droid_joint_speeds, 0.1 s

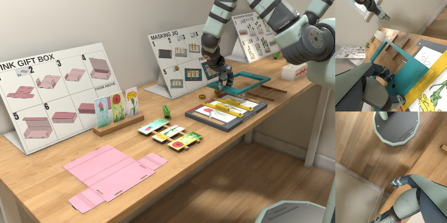R joints 144 0 27 132 48 -22 -82, 339 -273 121, 0 -93 -37, 0 37 -93, 81, tips 12 -10 103, 20 89 104, 5 90 105, -8 34 55. L joints 147 26 -28 125 -37 -21 -96, 374 266 82, 3 -3 -100, -35 94 -4, 37, tips 12 -15 104, 21 -64 105, 5 -64 105, -8 -35 47. Torso joints 680. Base. Camera -576 1011 531, 81 -41 -43, -45 -89 0

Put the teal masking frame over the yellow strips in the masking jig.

[0.00, 0.00, 0.00, 0.00, 0.00, 0.00, 0.00, 0.01, 0.000, 0.000, 0.000, 0.000, 0.000, 0.000, 0.000, 0.000, 0.000, 0.000, 0.000, 0.000, 0.28, 0.28, -0.82, -0.04, -0.14, -0.48, -0.55, 0.72, 0.000, 0.000, 0.000, 0.000, 0.000, 0.000, 0.000, 0.000, 0.000, 0.000, 0.000, 0.000, 0.000, 0.000, 0.000, 0.00]
